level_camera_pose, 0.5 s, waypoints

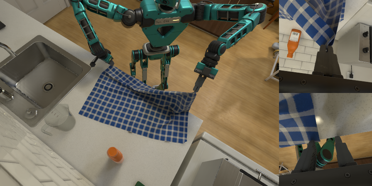R -171 911 693, 18 95 27, -83 0 56, 40. L 308 700 383, -33 67 -67, 90 0 -45, 2. Camera 933, 3 89 45, 100 -4 0
R457728423518595527417500556040 L577675346467567433590500455002

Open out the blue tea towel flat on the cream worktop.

R449720417512598518416500554040 L577675346467567433590500455005
